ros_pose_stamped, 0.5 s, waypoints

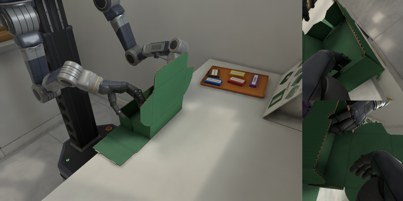R 500 -126 111, 72 -9 -69, 26 96 14, 60, tips 15 10 124, 21 84 125, 4 84 125, -13 85 122, -27 87 109. L 490 106 18, 8 4 -100, -2 100 4, 96, tips 15 12 123, 21 -106 124, 2 -111 125, -13 -107 121, -28 -104 102. Base. Camera 929 -551 565, -51 64 -57, 80 60 -4
right_pose: {position: {x: 0.4998, y: -0.1262, z: 0.1110}, orientation: {x: 0.149, y: 0.907, z: 0.014, w: 0.394}}
right_gripper: {position: 0.0598}
right_thumb: {thumb_x: 0.0152, thumb_y: 0.0095, thumb_z: 0.1242}
right_index: {index_x: 0.0208, index_y: 0.0844, index_z: 0.1254}
right_middle: {middle_x: 0.0042, middle_y: 0.0842, middle_z: 0.1251}
right_ring: {ring_x: -0.0127, ring_y: 0.0850, ring_z: 0.1216}
right_little: {little_x: -0.0274, little_y: 0.0867, little_z: 0.1093}
left_pose: {position: {x: 0.4900, y: 0.1058, z: 0.0178}, orientation: {x: -0.007, y: 0.999, z: 0.020, w: 0.038}}
left_gripper: {position: 0.0960}
left_thumb: {thumb_x: 0.0149, thumb_y: 0.0124, thumb_z: 0.1227}
left_index: {index_x: 0.0208, index_y: -0.1057, index_z: 0.1239}
left_middle: {middle_x: 0.0021, middle_y: -0.1111, middle_z: 0.1246}
left_ring: {ring_x: -0.0126, ring_y: -0.1069, ring_z: 0.1214}
left_little: {little_x: -0.0278, little_y: -0.1044, little_z: 0.1022}
base: {forward: 0.0000, left: 0.0000, turn_left: 0.000}

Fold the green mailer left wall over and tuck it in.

right_pose: {position: {x: 0.4813, y: -0.1549, z: 0.1167}, orientation: {x: 0.313, y: 0.884, z: 0.061, w: 0.343}}
right_gripper: {position: 0.0605}
right_thumb: {thumb_x: 0.0150, thumb_y: 0.0088, thumb_z: 0.1245}
right_index: {index_x: 0.0208, index_y: 0.0846, index_z: 0.1254}
right_middle: {middle_x: 0.0042, middle_y: 0.0843, middle_z: 0.1250}
right_ring: {ring_x: -0.0127, ring_y: 0.0844, ring_z: 0.1216}
right_little: {little_x: -0.0273, little_y: 0.0866, little_z: 0.1094}
left_pose: {position: {x: 0.4892, y: 0.1061, z: 0.0112}, orientation: {x: -0.007, y: 0.999, z: 0.034, w: 0.032}}
left_thumb: {thumb_x: 0.0150, thumb_y: 0.0123, thumb_z: 0.1227}
left_index: {index_x: 0.0209, index_y: -0.1064, index_z: 0.1240}
left_middle: {middle_x: 0.0044, middle_y: -0.1042, middle_z: 0.1265}
left_ring: {ring_x: -0.0125, ring_y: -0.1066, ring_z: 0.1221}
left_little: {little_x: -0.0277, little_y: -0.1046, little_z: 0.1023}
base: {forward: 0.0001, left: 0.0000, turn_left: 0.000}
